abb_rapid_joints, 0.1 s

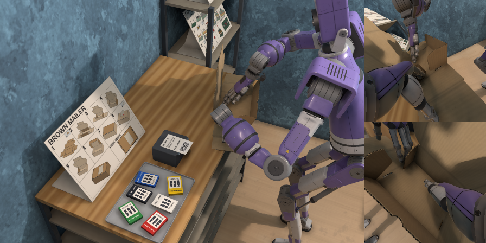R joints 78 38 -73 121 47 -86 53, 392 -58 845, -30 -12 -95, 86 38 -32, 30, tips 55 104 74, 27 144 97, 4 153 102, -18 145 97. L joints 38 41 -13 112 76 -83 -48, 412 176 850, 1 -5 -100, -23 97 -5, 96, tips 15 12 123, 21 -106 124, 5 -107 126, -13 -106 122. Torso joints 430. Base. Camera 67 1389 2067, 30 -66 -68, -91 -41 0
T_ROB_R: MoveAbsJ [77.9,38.0,-73.1,121.4,46.7,-86.4,52.7], vmax, fine, tool0;
T_ROB_R: g_MoveTo 29.8;
T_ROB_R: Set_thumb [54.9,103.7,74.1];
T_ROB_R: Set_index [27.0,143.9,96.8];
T_ROB_R: Set_middle [4.4,153.1,102.0];
T_ROB_R: Set_ring [-17.7,145.3,97.1];
T_ROB_L: MoveAbsJ [37.8,41.1,-13.3,112.3,75.6,-82.6,-47.8], vmax, fine, tool0;
T_ROB_L: g_MoveTo 96.0;
T_ROB_L: Set_thumb [14.9,12.2,123.0];
T_ROB_L: Set_index [21.5,-105.6,124.3];
T_ROB_L: Set_middle [4.7,-106.8,125.7];
T_ROB_L: Set_ring [-12.6,-106.4,121.7];
Set_torso [429.9];
Set_base [0.0,0.0,0.0];

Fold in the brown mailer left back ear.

T_ROB_R: MoveAbsJ [78.1,36.6,-73.6,117.6,51.1,-87.9,50.8], vmax, fine, tool0;
T_ROB_R: g_MoveTo 14.9;
T_ROB_R: Set_thumb [55.0,103.7,74.1];
T_ROB_R: Set_index [26.2,143.6,97.1];
T_ROB_R: Set_middle [5.4,128.5,121.9];
T_ROB_R: Set_ring [-17.8,145.6,96.8];
T_ROB_L: MoveAbsJ [38.1,41.0,-13.4,112.1,75.6,-82.7,-47.8], vmax, fine, tool0;
T_ROB_L: Set_thumb [14.8,12.3,123.3];
T_ROB_L: Set_index [21.3,-104.8,124.8];
T_ROB_L: Set_middle [4.6,-107.9,125.4];
